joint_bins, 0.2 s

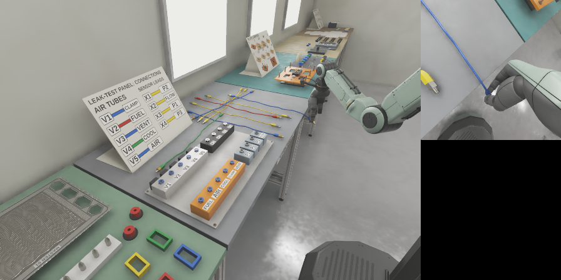R joints 44 22 89 -8 -101 28, 464 -370 837, -15 40 -90, 23 -87 -43, 0, tips 19 44 148, 22 69 150, 8 53 76, -14 51 67. Torso joints 664. Base. Camera 330 808 1410, 45 -70 -55, -85 -53 -2

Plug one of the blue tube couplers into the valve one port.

130 121 151 131 125 120 0 128 128 128 128 128 128 128 129 127 128 128 128 128 128 128 128
